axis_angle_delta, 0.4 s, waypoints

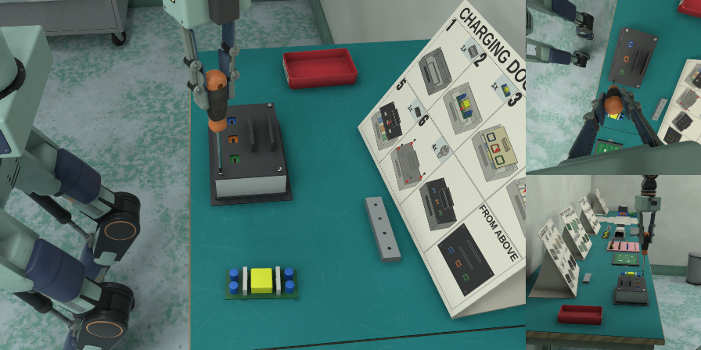R 415 -121 236, -1 -1 -100, 86 51 -1, 31. Base. Camera 435 -707 687, 6 67 -74, 100 -8 0

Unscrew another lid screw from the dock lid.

position: 0.2 0.0 0.6; rotation: -0.01 -0.02 -1.00 27.9; gripper: 0.0
base: 0.0 0.0 0.0
